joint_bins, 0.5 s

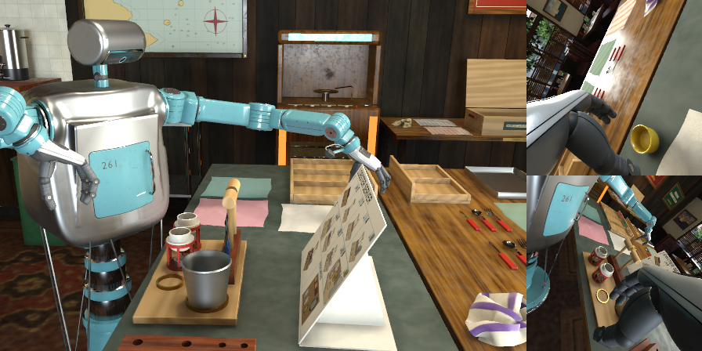R joints 109 80 -85 114 125 -78 -45, 377 -299 263, 0 -1 -100, 17 99 0, 50, tips 16 14 125, 21 80 126, 4 79 125. L joints 79 58 -69 59 53 -60 20, 602 578 123, -9 24 -97, -95 -32 1, 80, tips 15 1 124, 21 -94 126, 4 -94 126. Torso joints 326. Base. Camera 1290 -779 601, -61 74 -28, 77 64 1

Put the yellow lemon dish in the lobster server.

128 128 128 128 128 128 128 134 128 128 128 128 128 128 128 128 128 118 108 129 86 126 152 122 212 128 128 128 128 128 128 128 128 128 128 128 128 128
